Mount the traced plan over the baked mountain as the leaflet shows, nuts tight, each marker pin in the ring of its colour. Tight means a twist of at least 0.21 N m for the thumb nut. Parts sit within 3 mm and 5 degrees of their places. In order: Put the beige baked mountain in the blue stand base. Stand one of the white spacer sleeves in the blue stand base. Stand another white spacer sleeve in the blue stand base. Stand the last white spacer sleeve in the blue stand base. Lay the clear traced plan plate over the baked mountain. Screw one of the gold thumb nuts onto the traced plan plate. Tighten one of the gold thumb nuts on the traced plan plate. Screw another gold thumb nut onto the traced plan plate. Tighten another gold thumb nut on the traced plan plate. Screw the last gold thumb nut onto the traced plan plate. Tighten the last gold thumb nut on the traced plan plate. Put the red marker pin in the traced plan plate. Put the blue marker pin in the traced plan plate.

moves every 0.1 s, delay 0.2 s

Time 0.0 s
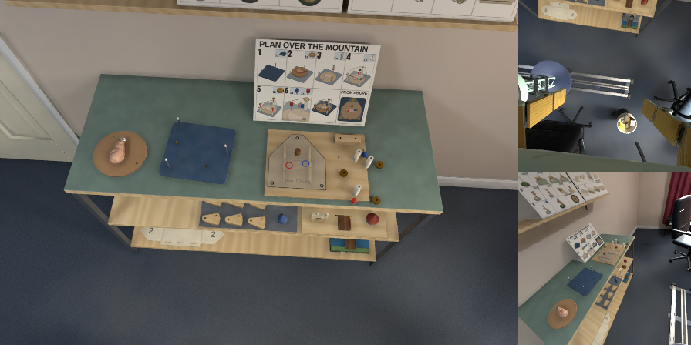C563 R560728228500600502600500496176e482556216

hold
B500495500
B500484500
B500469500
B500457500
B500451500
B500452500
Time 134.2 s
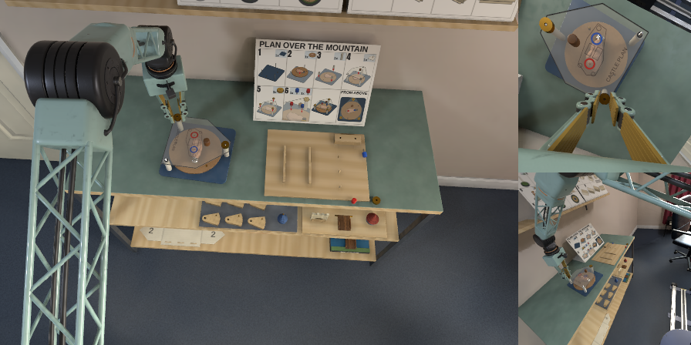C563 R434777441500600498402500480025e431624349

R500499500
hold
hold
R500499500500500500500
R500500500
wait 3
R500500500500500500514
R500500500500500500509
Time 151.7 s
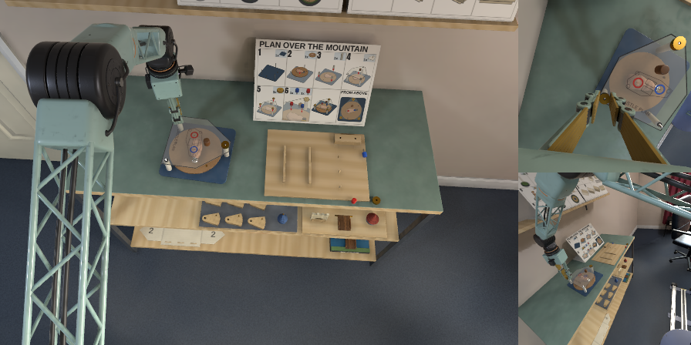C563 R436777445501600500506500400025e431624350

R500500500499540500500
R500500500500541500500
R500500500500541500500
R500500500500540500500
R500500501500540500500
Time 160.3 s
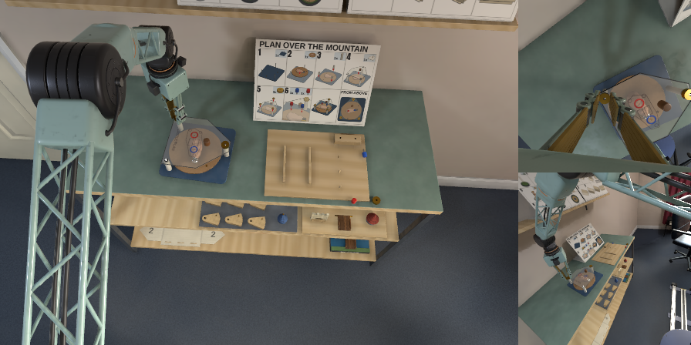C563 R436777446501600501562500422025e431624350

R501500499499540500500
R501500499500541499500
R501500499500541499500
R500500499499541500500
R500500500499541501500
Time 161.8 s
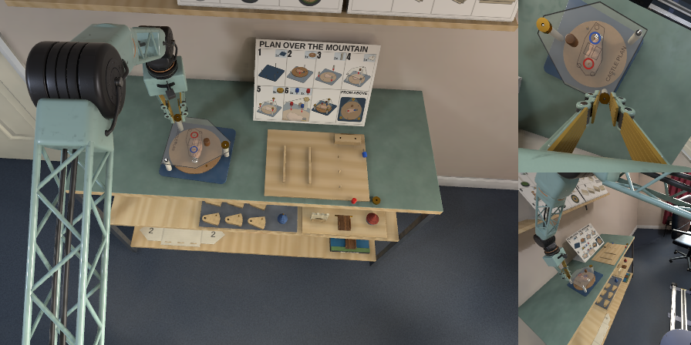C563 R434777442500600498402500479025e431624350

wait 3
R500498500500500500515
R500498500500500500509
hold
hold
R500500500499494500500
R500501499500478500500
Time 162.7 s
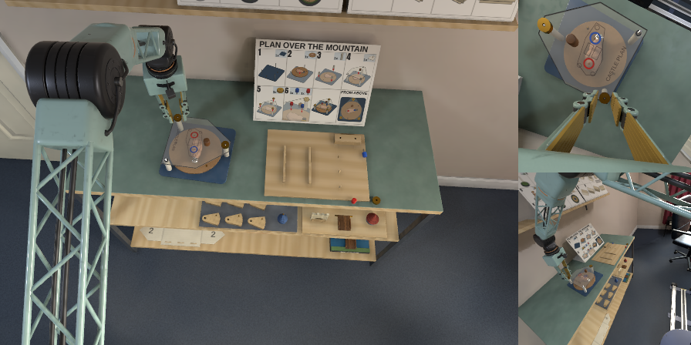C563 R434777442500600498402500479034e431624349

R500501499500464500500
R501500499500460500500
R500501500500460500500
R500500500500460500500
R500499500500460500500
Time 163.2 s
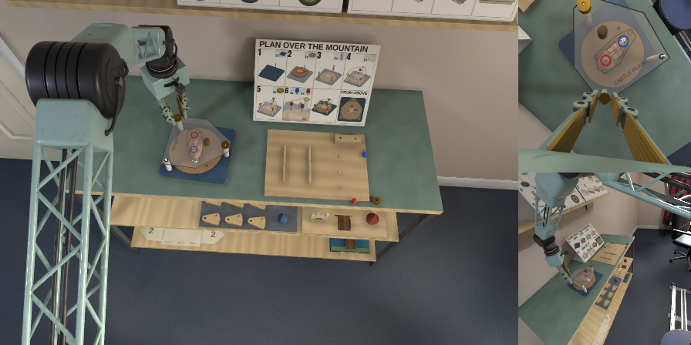C563 R436777442501600499438500421034e431624350

R500500500500459500500
R500500500500459500500
R500500500500460500500
R500500500500460500500
R500500500500460501500
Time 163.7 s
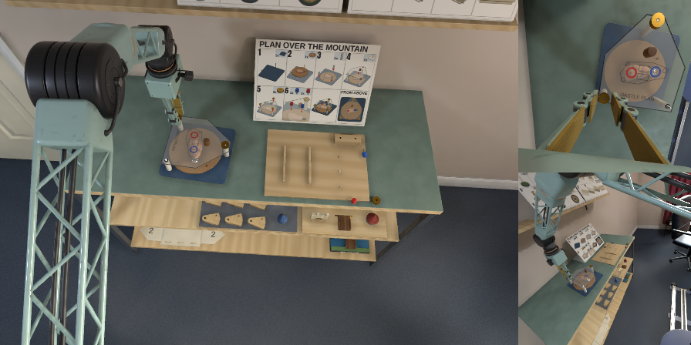C563 R436777444502600500504500400034e431624350

R500500500500460501500
R500501500500460500500
R500500500500460500500
R500500500500460500500
R500500500500460500500
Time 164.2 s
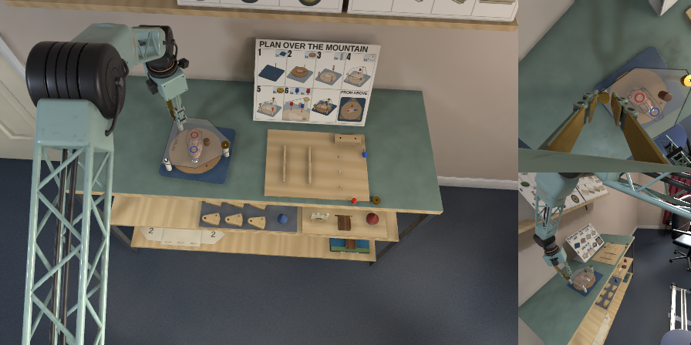C563 R435777446501600501573500432034e431624350

R499500500500460500500
R500500501500460500500
R500500500500460500500
R500500500500460500500
R500500500500460500500
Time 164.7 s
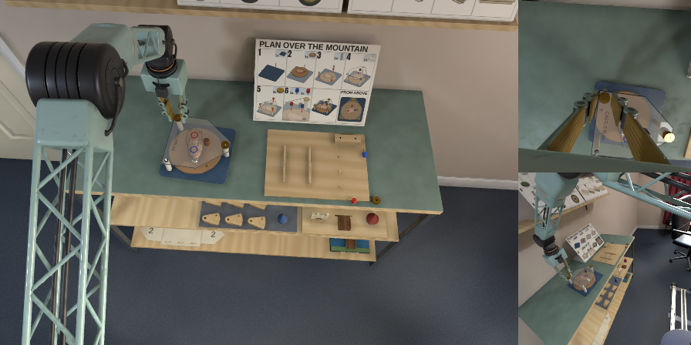C563 R433777447500600501599500511034e431624350

R500500500500460500500
R500500500500460501500
R500500500500460501500
R501500500500460500500
R500500500501460500500
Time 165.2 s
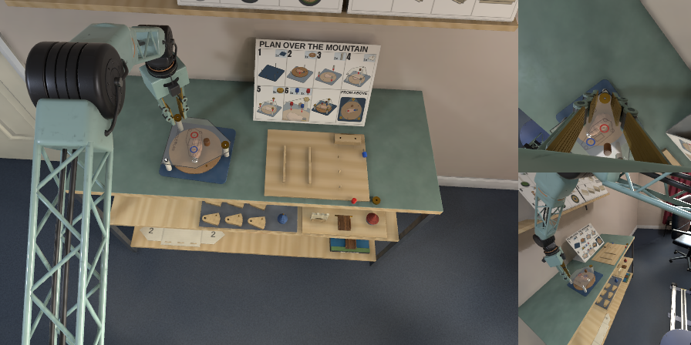C563 R431777446498600500563501577034e431624350

R500499501501460500500
R500499500500459500500
R499500500500459500500
R500500500500460500500
R500500500500460500500
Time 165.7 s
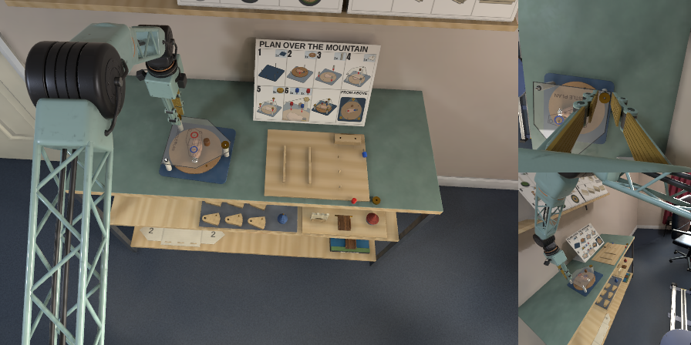C563 R430777444498600500498500600034e431624350

R500500500500460500500
R500500500500460500500
R500500500500460500500
R500500500500464501500
R500500499500479501500
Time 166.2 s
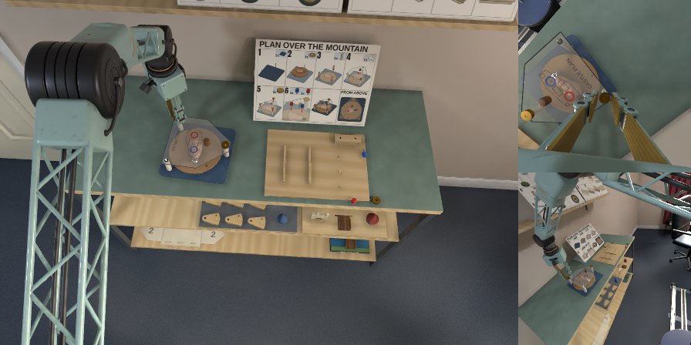C563 R431777442499600498423500564034e431624350

R500500500500494500500
R500500500
hold
hold
R500500500500500500500
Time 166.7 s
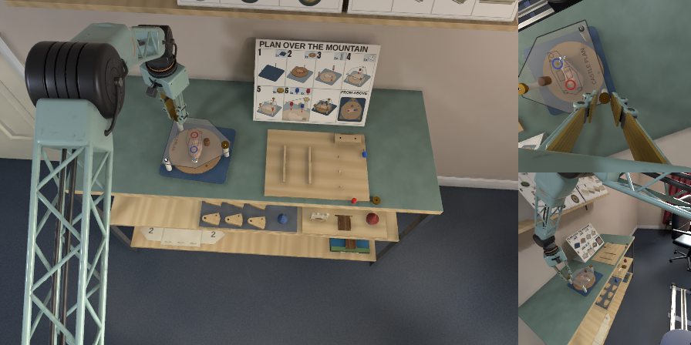C563 R432777442499600498416500555034e431624350

hold
R500501500
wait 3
R500500500500500500481
hold
hold
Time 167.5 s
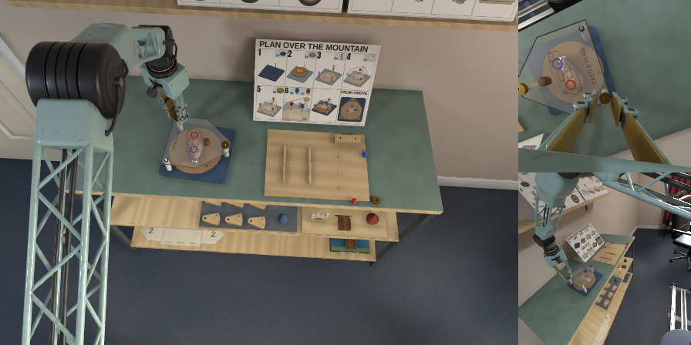C563 R432777442499600498416500555034e431624350

hold
hold
hold
R500500500500504500500
R500500500500518500500
R500500499500532500500
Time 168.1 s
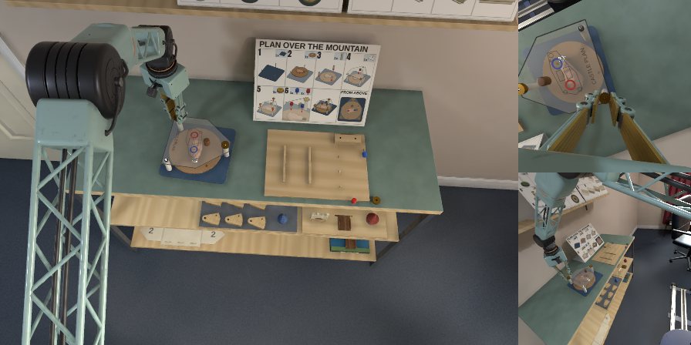C563 R432777442499600498417500556025e431624350

R501500499500538500500
R501500499500539500500
R501500499500540500500
R501500500499540500500
R501500500499540500500
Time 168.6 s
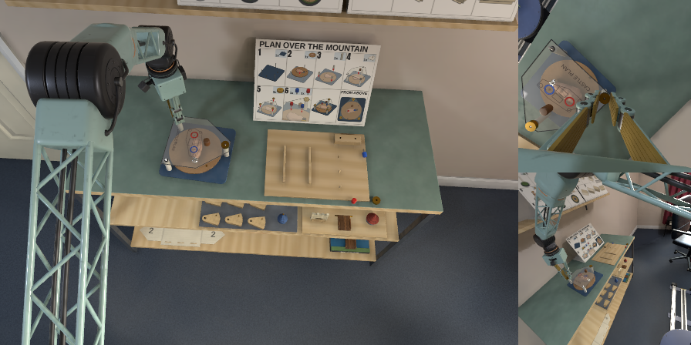C563 R430777443498600499466500594025e431624350

R501500499500540500500
R501500499500540499500
R501500499499540499500
R501500499499539500500
R501500499500539500500
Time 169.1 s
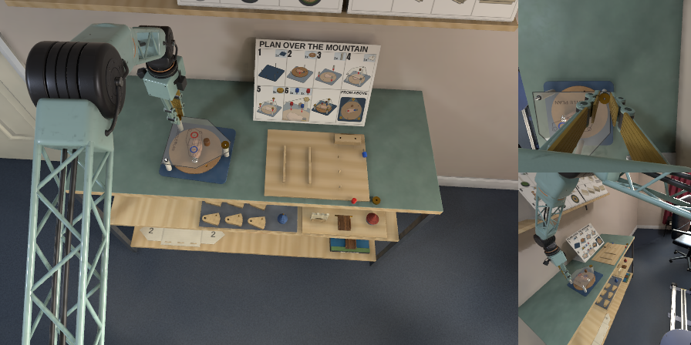C563 R431777446498600501542500591025e431624350

R501500499499540500500
R501500499499540500500
R501500499499540500500
R501500499500540500500
R501500499500540500500
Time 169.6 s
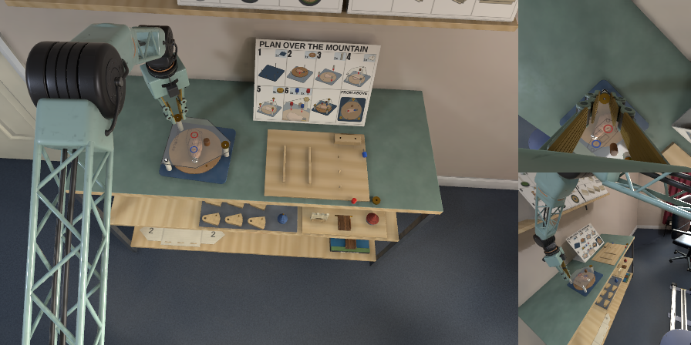C563 R432777447499600502593501537025e431624350

R501499499499540500500
R501499499499540500500
R501500499499539500500
R501500499500539500500
R501500499499540500500
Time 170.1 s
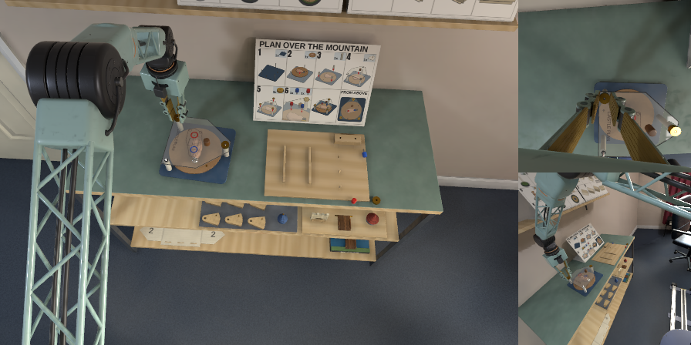C563 R435777447500600502589501455025e431624350

R501500499499540500500
R501499499499540500500
R500499499500540499500
R500500499500540499500
R500500499499540500500
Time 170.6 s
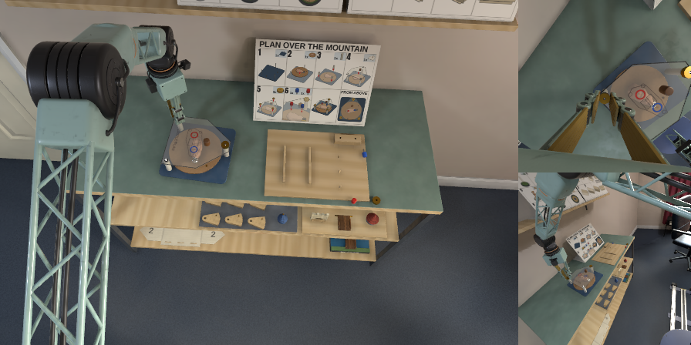C563 R436777446501600501539500408025e431624350

R501500499499540501500
R501500499499539500500
R501500499500534499500
R501500500500527500500
R501500500500519500500
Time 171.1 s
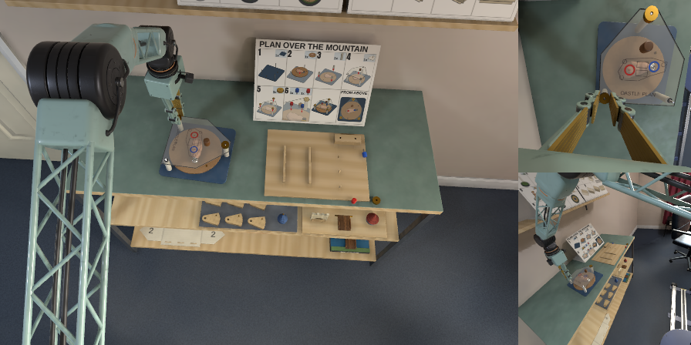C563 R436777443501600499466500406025e431624350

R500500500500499500500
hold
hold
hold
hold
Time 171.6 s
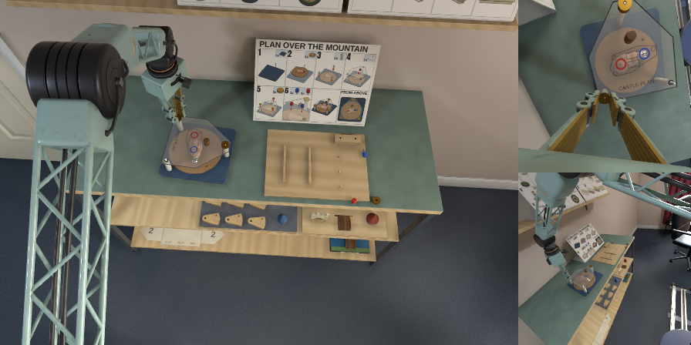C563 R436777443501600499453500412025e431624350

R500500500500506500500
R500500500500512500500
R500500500500515500500
R500500500500515500500
R500500501500510500500
hold
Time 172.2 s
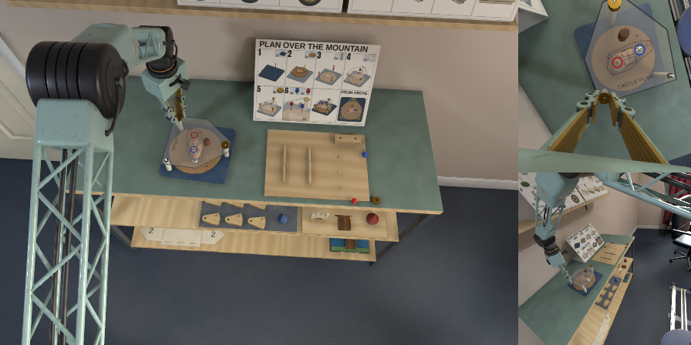C563 R436777443501600499440500420025e431624350

hold
R500500500500502500518
hold
hold
hold
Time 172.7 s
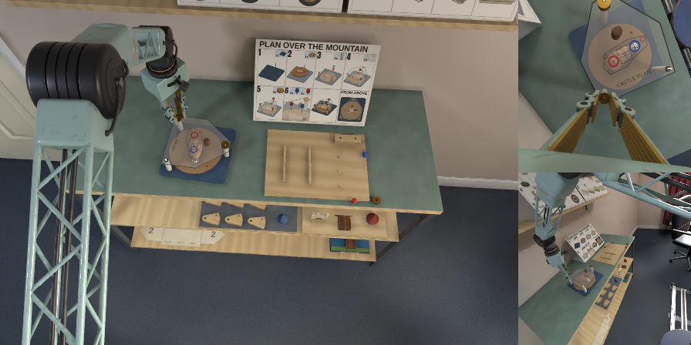C563 R436777443501600499435500424033e431624350

R500499500
R500493500
R501487499501499500500
R505484497502494500500
R510484495503488500500
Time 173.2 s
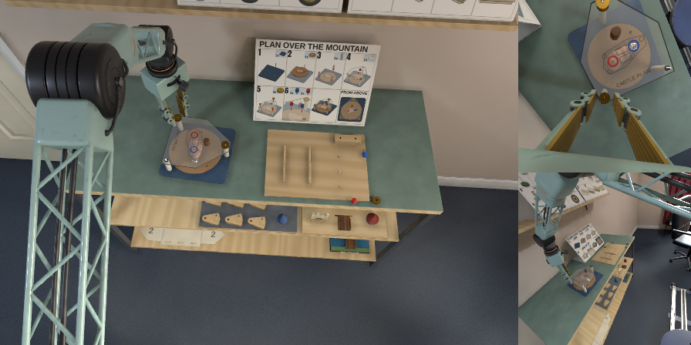C563 R436775443501600499435500424043e431622349

R514489495502484499500
R516493494500482499500
R517496495499481500500
R518496493498481500500
R519497491498481499500
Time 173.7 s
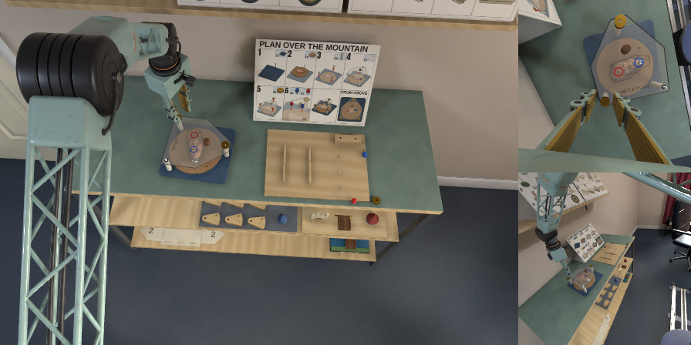C563 R443769441502600503457503410043e436615345

R520498490498481499500
R525497488498482500500
R529497487498482500500
R532497487499482500500
R536498486499481500500
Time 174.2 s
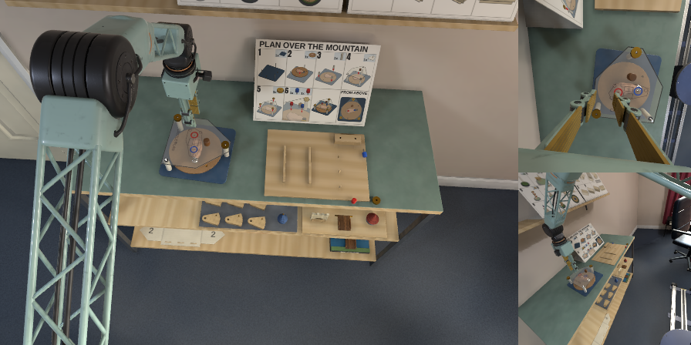C563 R455768436501600501492501400043e443612342

R541499484499481499500
R545500482499482499500
R546499480500482500500
R546499480500482500500
R547499479499481499500
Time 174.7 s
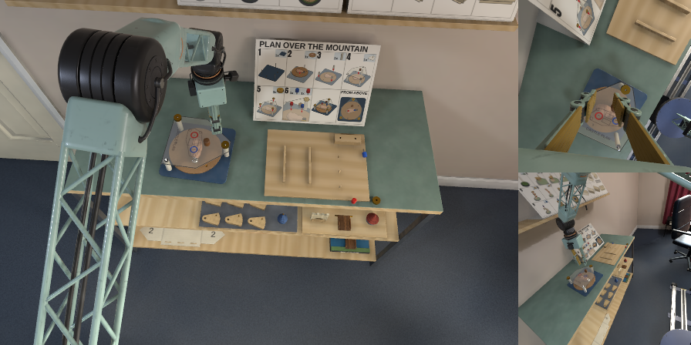C563 R477767429501600501528500404043e457608338

R548500480499481499500
R547502480499482499500
R546503479500482499500
R546502480500481499500
R547499480499481499500
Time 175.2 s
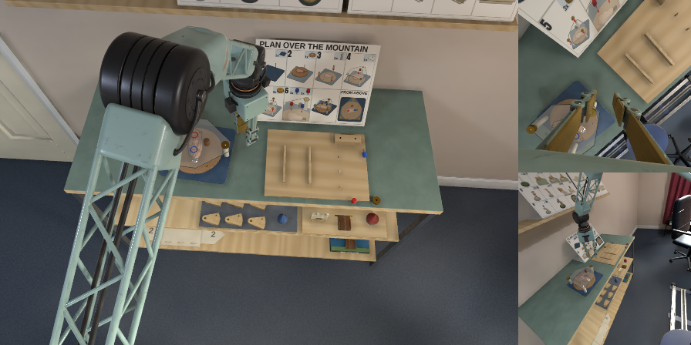C563 R502767418500600501561501420043e473606332

R546499480499482499500
R545499480500482499500
R546500480500482498500
R547500480499482498500
R547501481499481499500
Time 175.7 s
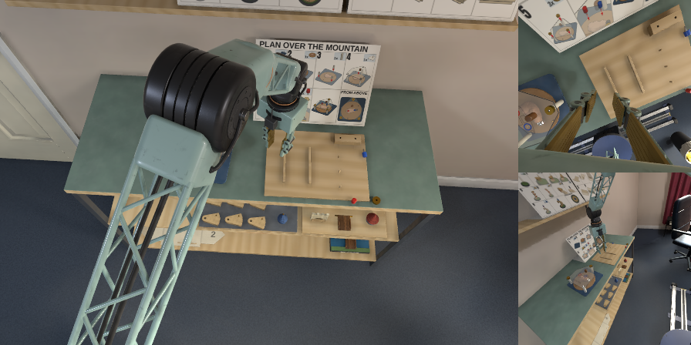C563 R529767407500600502587501450043e489606325

R548500481500481499500
R548500480500482499500
R548498480500482499500
R547499480500482499500
R547500480500482499500
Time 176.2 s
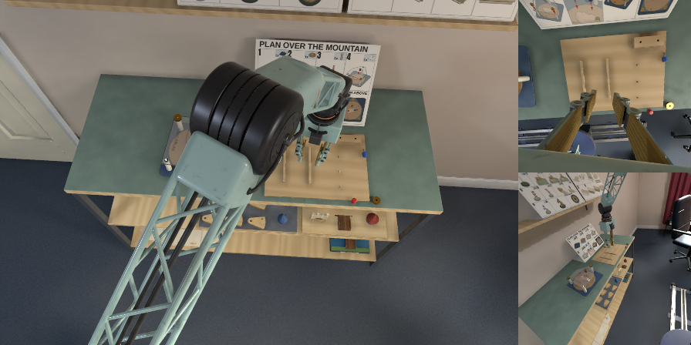C563 R555767397499600502599501485043e504609318

R546501480500481498500
R545501481500481498500
R542501483500482499500
R538503485500482499500
R533507486500482498500
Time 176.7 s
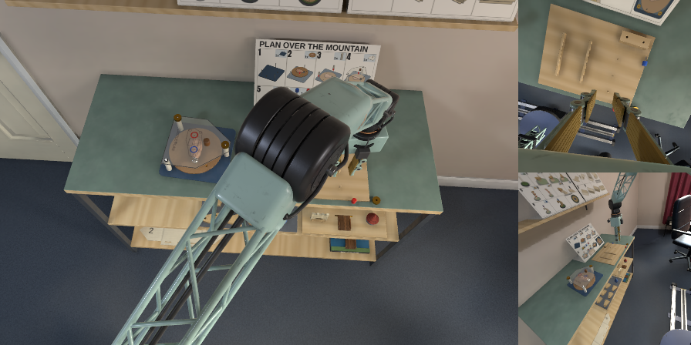C563 R577767387499600502598501518043e519614311

R530508488500482498500
R526509489500481499500
R523511490500481499500
R519514491500482499500
R518515492500482498500
